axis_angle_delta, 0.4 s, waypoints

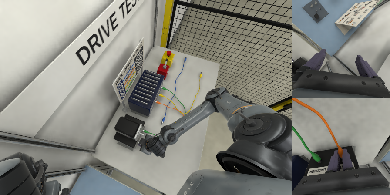R 288 -93 65, 39 15 -91, -36 93 0, 14. L 309 216 476, -10 45 -89, 53 77 34, 94. Base. Head -46 63. Camera 204 -45 877, 32 -33 -89, -72 -70 0

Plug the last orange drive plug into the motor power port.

right position: 1.4 0.5 0.0; rotation: 0.55 -0.81 0.20 0.5; gripper: 0.0
left position: 0.1 0.0 0.1
base: 0.0 0.0 0.0
head: 0.1 0.0
